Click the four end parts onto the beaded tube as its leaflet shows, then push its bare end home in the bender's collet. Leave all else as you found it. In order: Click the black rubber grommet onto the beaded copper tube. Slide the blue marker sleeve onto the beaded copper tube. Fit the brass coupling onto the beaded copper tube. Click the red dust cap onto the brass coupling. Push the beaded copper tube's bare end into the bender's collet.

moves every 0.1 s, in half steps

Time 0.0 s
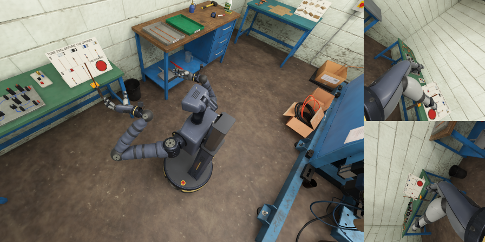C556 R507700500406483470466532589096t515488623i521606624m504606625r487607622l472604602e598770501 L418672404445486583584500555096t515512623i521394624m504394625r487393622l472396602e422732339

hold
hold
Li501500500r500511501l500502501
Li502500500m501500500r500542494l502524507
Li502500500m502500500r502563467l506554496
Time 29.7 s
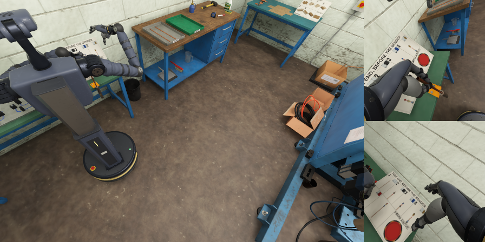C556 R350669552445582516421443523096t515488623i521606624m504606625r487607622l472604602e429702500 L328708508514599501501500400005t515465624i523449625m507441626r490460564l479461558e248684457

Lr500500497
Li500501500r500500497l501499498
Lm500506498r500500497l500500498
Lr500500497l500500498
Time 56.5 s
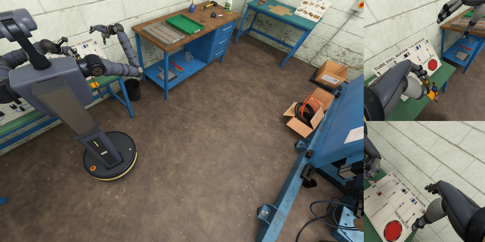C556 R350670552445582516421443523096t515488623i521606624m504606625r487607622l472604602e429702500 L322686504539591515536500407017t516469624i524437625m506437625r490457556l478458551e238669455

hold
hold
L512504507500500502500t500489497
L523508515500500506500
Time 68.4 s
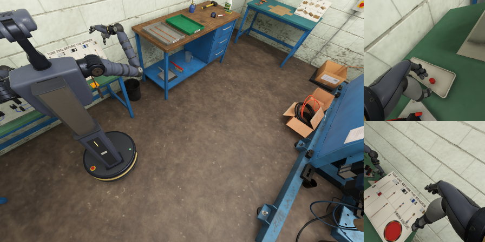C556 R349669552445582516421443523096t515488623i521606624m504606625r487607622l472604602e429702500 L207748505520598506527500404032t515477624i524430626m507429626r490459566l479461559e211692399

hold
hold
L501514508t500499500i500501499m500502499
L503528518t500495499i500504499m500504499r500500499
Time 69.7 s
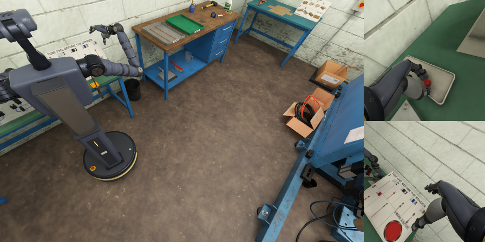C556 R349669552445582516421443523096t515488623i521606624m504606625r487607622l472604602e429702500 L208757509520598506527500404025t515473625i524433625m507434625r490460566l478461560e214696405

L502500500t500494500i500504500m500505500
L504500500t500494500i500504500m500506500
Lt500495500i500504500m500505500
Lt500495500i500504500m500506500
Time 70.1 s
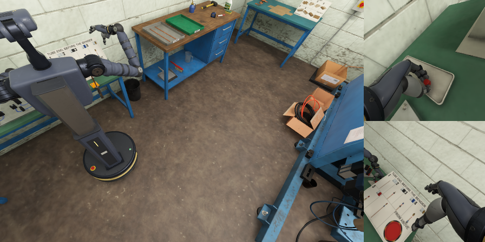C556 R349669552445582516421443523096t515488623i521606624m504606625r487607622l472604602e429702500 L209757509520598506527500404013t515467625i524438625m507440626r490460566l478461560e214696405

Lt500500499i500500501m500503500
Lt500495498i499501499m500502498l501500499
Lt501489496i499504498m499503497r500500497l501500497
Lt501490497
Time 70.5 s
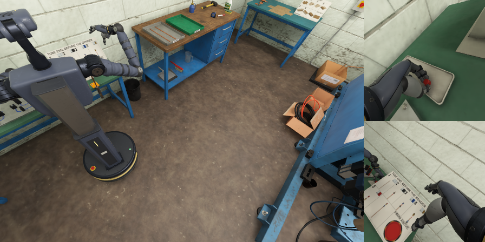C556 R349669552445582516421443523096t515488623i521606624m504606625r487607622l472604602e429702500 L209757509520598506527500404011t515466624i524438625m506441625r490460564l479461558e214696405

L500496500i500503499r500500497l501500497
L500478500m500504499r500500497l501500497e492484499
L500454500t500492498i499504499r500500497
L504426500r500500497l500500498
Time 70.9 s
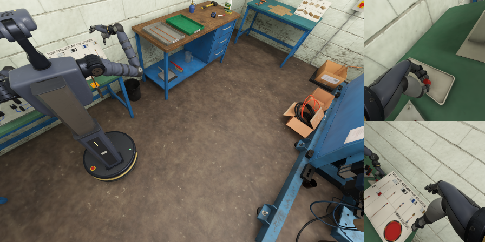C556 R349669552445582516421443523096t515488623i521606624m504606625r487607622l472604602e429702500 L209750509520598506527500404011t515465624i524438625m506441625r490460561l479461555e212693404

L510404499r500500497l500500498
L526398498t500491498i499505499l500499498
L544404497t500490497m500505498r500499498
L552408499t501489496i499506498l500499499
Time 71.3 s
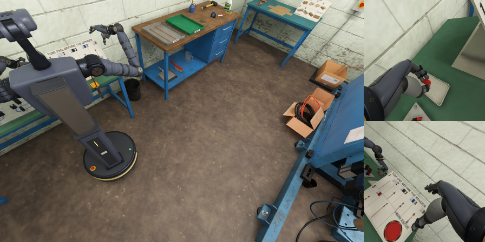C556 R349669552445582516421443523096t515488623i521606624m504606625r487607622l472604602e429702500 L215729509520598506527501404010t515465624i523438625m506441625r491460558l479460552e209687402

L556410498m500506497l500499499
L558412498t501490497r499499499e491466513
L558412498l500499499e493466518
L558410498e495466522
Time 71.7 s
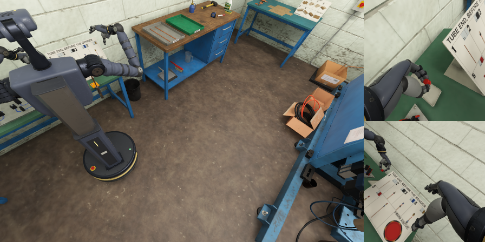C556 R349669552445582516421443523096t515488623i521606624m504606625r487607622l472604602e429702500 L228710508520598506527501404010t515465624i523438625m506441625r490459557l478459551e207680404

L560410498r500498499
L560412498
L560414498
L566418498
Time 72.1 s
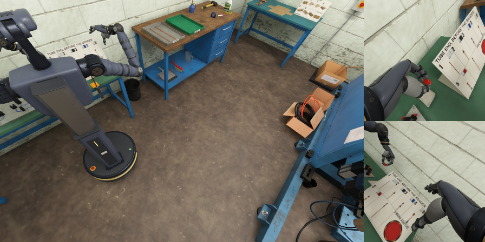C556 R349669552445582516421443523096t515488623i521606624m504606625r487607622l472604602e429702500 L241691508520598506527501404010t515465624i523438625m506442625r490457556l478458551e207673411

L574426497
L586440496
L596456496e517468553
L602476495
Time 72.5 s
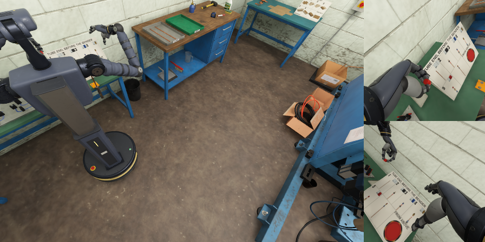C556 R349669552445582516421443523096t515488623i521606624m504606625r487607622l472604602e429702500 L260679507520598506527501404010t515465624i523438625m506442625r490457556l478458551e210666422

L604488495
L606496495
L606498497
L606502497
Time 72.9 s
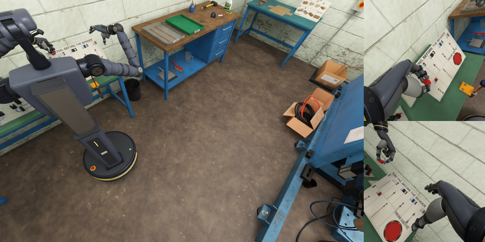C556 R349669552445582516421443523096t515488623i521606624m504606625r487607622l472604602e429702500 L283678507520598506527500404010t515465624i523438625m506442625r490457556l478458551e217663435

L606500495
L606500495e556476564
Re500502500 L606502495e558454558
L606506495e564456556
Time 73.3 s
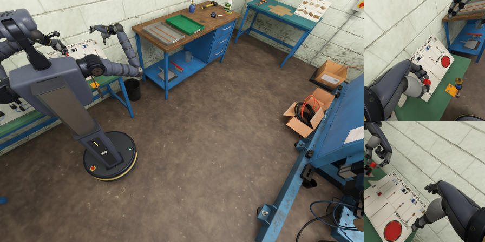C556 R349670552445582516421443523096t515488623i521606624m504606625r487607622l472604602e429702500 L306679506520598506527500404010t515465624i523438625m506442625r490457556l478458551e229657450

L602512495
L582512497
L558510496
L528506498500500498500
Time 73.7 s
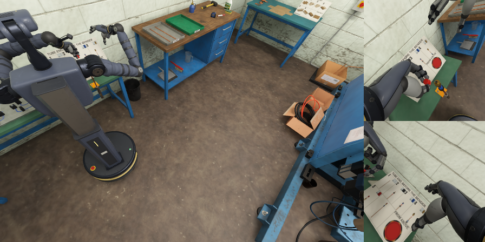C556 R350670552445582516421443523096t515488623i521606624m504606625r487607622l472604602e429702500 L323681505520598506527500404010t515465624i523438625m506442625r490457556l478458551e242654459

L508502497
hold
hold
L512506505504500506500t500489497i500505499
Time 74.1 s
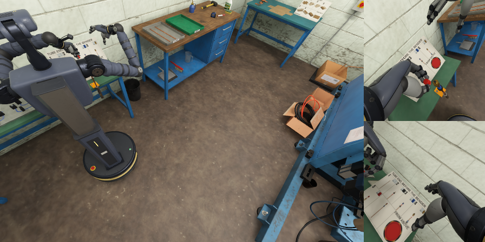C556 R349669552445582516421443523096t515488623i521606624m504606625r487607622l472604602e429702500 L323681505520598506527500404010t515465624i523438625m506442625r490457556l478458551e243655460

L525514508507500512500e529474514
L527518508507500512500e529462512
L520518507507500510500t500493498i499503499m500504499e523470509
L510518501e510482503
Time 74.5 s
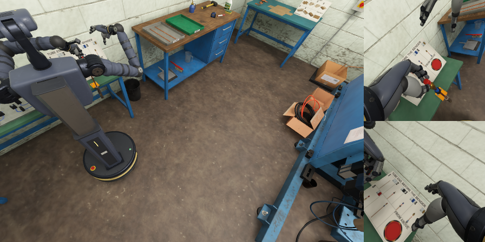C556 R350670552445582516421443523096t515488623i521606624m504606625r487607622l472604602e428702500 L328685507512599511527507404011t515465624i524438625m507441625r490457556l478458551e249649462

L502516500e504486500
L498516500m499504498e500490498
L498514500e502488498
L500508498
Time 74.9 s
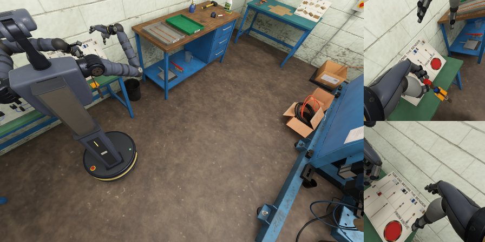C556 R349670552445582516421443523096t515488623i521606624m504606625r487607622l472604602e428702500 L328688507512599511527507404011t515465624i524438625m506441625r490457556l478458551e249646462

L500502498
hold
hold
L500506500t500487496i499507498m500507497r500500501l500500501e504492500
L500510500t501479492i498510497m500510495e502486498
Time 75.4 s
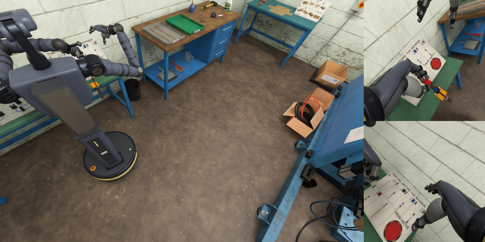C556 R349669552445582516421443523096t515488623i521606624m504606625r487607622l472604602e428702500 L328689507512599511527507404010t515465624i524438625m506441625r490457556l478458551e249645462

L500510500t502478491i498511496m500511494e502484498
L500510500t502478491i498511496m499512494r500500499l500500499e502486498
L500514500t503475490i498513496m499514494
L500518500t503473488i498514495m499515493
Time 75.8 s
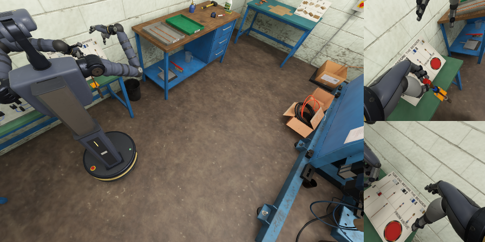C556 R349669551445582516421443523096t515488623i521606624m504606625r487607622l472604602e428702500 L328690507512599512527508404008t515463624i524439625m505441625r490457556l478458551e249642461

L500520500t504470486i497516494m500517492
L500524500
Lm499516492
Lt503469485
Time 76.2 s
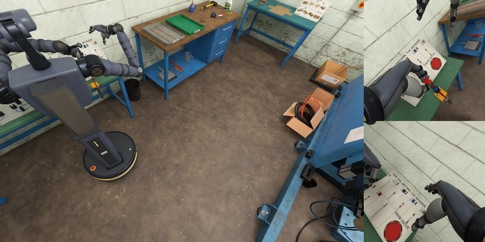C556 R349669551445582516421443523096t515488623i521606624m504606625r487607622l472604602e428702500 L327691507512598512527509404009t516464624i524438625m507442624r490457556l478458551e249643461

hold
hold
hold
hold
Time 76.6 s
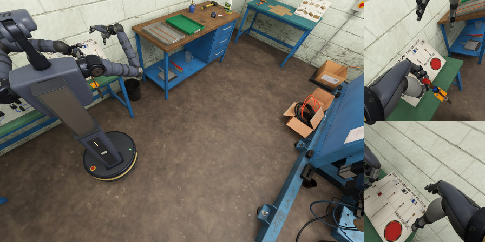C556 R350669551445582516421443523096t515488623i521606624m504606625r487607622l472604602e428702500 L328691507512598513527509404007t514463623i523439625m504442624r490457556l478458551e249643461

hold
hold
L500510500t503477490i498512495m501512495
L500498498t502482493i499509497m502509497
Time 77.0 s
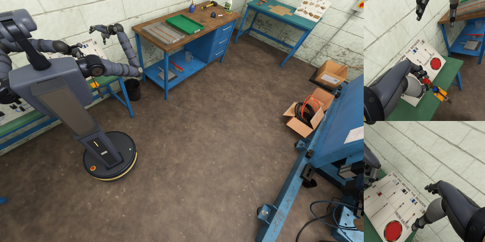C556 R350669551445582516421443523096t515488623i521606624m504606625r487607622l472604602e429702500 L328691507512599512527508404008t515463623i523438625m504442624r490457556l478458551e249643461

L500494500t502487496i499508498m502507498
L500494500t501490497i499507498m501506498
L500492500t500497499i499503499m500503499r499499499l500499499
L500490498r500500501l501500501
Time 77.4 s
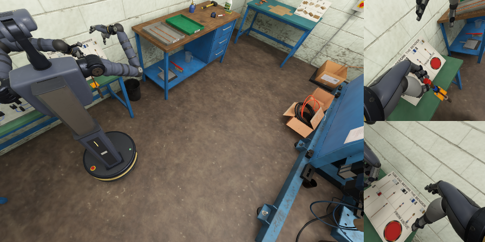C556 R349669552445582516421443523096t515488623i521606624m504606625r487607622l472604602e429702500 L328690507512599511527507404010t516465624i524438625m506442625r490457556l478458550e249642461

Lr500501502l501501502
Lm500502499r500501503l501501503
hold
L500500500
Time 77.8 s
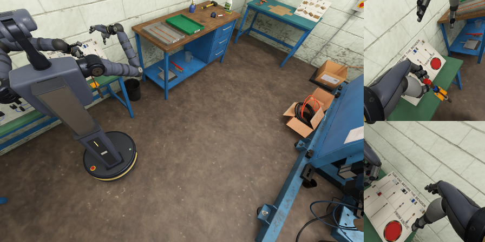C556 R350669552445582516421443523096t515488623i521606624m504606625r487607622l472604602e429702500 L328689507512599511527507404011t515465624i524437625m506442625r490458559l478459553e249642461

Lt500496499i499502499
L500504500t500499500i500501500m500501500
L500508500t500501500i500499500m500499500
Lt500502500i500498500m500498500
L498500498t500503500i500497500m500496500
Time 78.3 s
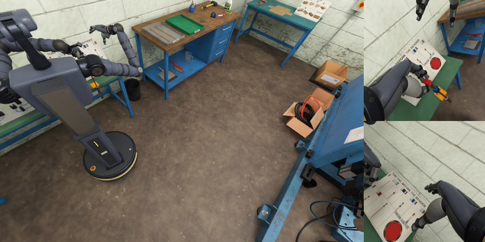C556 R349669552445582516421443523096t515488623i521606624m504606625r487607622l472604602e429702500 L328690507512599511527507404014t515467624i524436625m506441625r490458559l478459553e249643461

L494492496t500504500i500496500m500495500
L486486495500500498500t500509500i500493500m500490500r500501503l500500502
L478490495501502486500i500495500r500501504
L472500496502504474500r500501505l501502503
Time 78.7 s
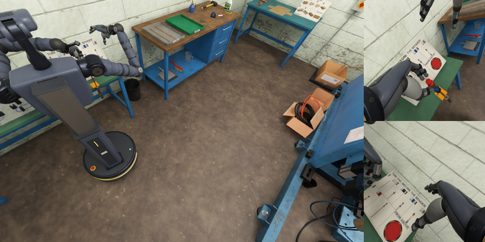C556 R350669552445582516421443523096t515488623i521606624m504606625r487607622l472604602e429702500 L325688507516598511527507404030t515475624i524429625m506431625r490459561l478459555e245643459

L468508496504504466500r500501503l501502503e425546459
L468512496506506464500r500500502l500501503
L472514496506506464500r500500502l500500502
L474514496504506464500l500500502
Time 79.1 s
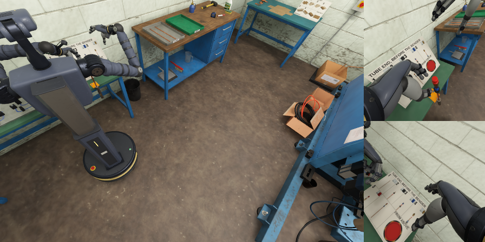C556 R349669552445582516421443523096t515488623i521606624m504606625r487607622l472604602e428702500 L320690506541590514524504403032t515477624i524429625m506429625r490459565l478461558e229655449

L474514496504506464500
L476516496506504464500
L478520497506504464500
L482522499504506464500
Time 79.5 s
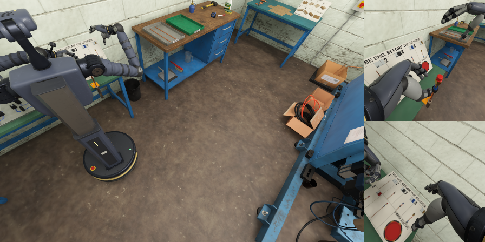C556 R349669552445582516421443523096t515488623i521606624m504606625r487607622l472604602e428702500 L316693505564575514521501402033t515477624i524429625m506429625r490460566l478461560e219670436

L484530499504506464500e476560441
L486540501506504464500e482562441
L492548503506504464500
L500554502506504464500
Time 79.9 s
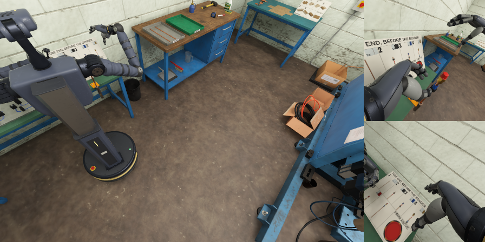C556 R349669552445582516421443523096t515488623i521606624m504606625r487607622l472604602e429702500 L314700506583555514517499401033t515477624i524429626m506429625r490460566l478461560e215684424

L504556502506504464500
L504556504506504464500
L504556504506504464500
L504556504506504464500
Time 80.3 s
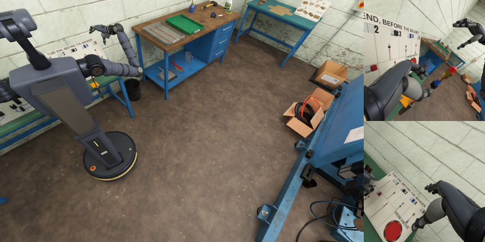C556 R350669552445582516421443523096t515488623i521606624m504606625r487607622l472604602e428702500 L315712506595530513513499401033t515477624i524429625m506429625r490460566l478461560e218696418

L506556504504504464500
L504554504504504464500
L504542504504502472500
L502530502505502480500
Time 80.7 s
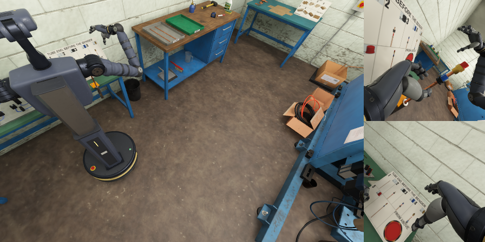C556 R349670552445582516421443523096t515488623i521606624m504606625r487607622l472604602e428702500 L316722507599505511511500401033t515477624i524429625m506429625r490460566l478461560e221698421

L502516500
L500504500500500496500
hold
hold
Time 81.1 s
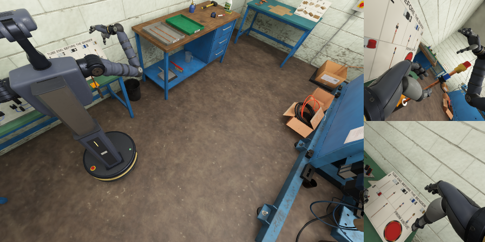C556 R349669552445582516421443523096t515488623i521606624m504606625r487607622l472604602e428702500 L316724507599500510510500401033t515477624i524429626m506429625r490460566l478461560e222699422

hold
L516500501t500496500i500505500m500504500
L532500502t500495500m500505500
L538500504i500505500m500505500
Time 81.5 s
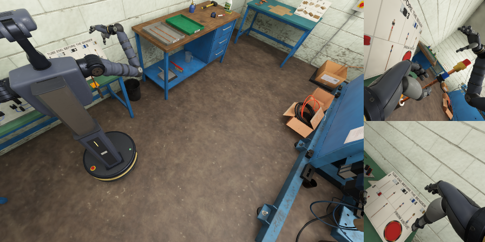C556 R349669552445582516421443523096t515488623i521606624m504606625r487607622l472604602e428702500 L321724507599500510510500401025t515473624i524433626m506434625r490460566l478461560e224701423

L534500504i499502500m500501500
L528500504t500496499i499503499m500502499r500500498l500500498
L520500503t500499500i500502500m500501500r500501500l501500500
L512500501t500497499i500503499m500503499r500500498l501500499
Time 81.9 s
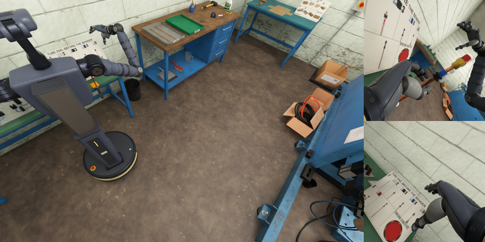C556 R349669552445582516421443523096t515488623i521606624m504606625r487607622l472604602e428702500 L326724508599500510510500401019t515470624i524436625m506436625r490460565l479461559e228706424

Li500502500r500500497l500499498
Lt500501500i500499500m500499500r500500501l500500501
hold
Lt500499501i500503500m500502501
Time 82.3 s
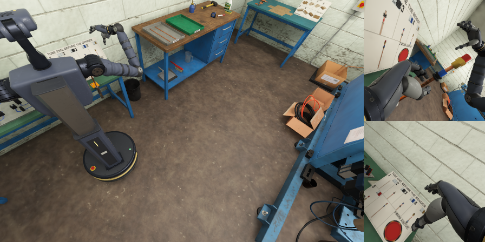C556 R349669552445582516421443523096t515488623i521606624m504606625r487607622l472604602e428702500 L327724508599500510510500401019t515470624i524436625m506436625r490460566l479461560e229706424

Lt500497501
Lt500496500i500504500m500504500
Lt500495500i500504500m500505500
Lt500495500i500504500m500505500
